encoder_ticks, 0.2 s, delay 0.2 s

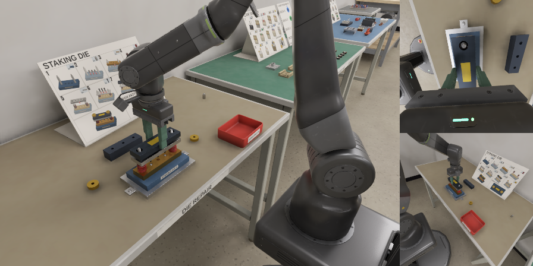R joints -31 29 92 0 59 -63, 479 174 114, -1 0 -100, 100 7 -1, 44. Torso joints 439. Base. Camera -36 546 544, 57 -61 -54, -73 -68 0
1699,2383,3092,2051,2723,1329,44,439,0,0,2048

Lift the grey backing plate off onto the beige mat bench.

1688,2368,3004,2050,2825,1341,34,439,0,0,2048
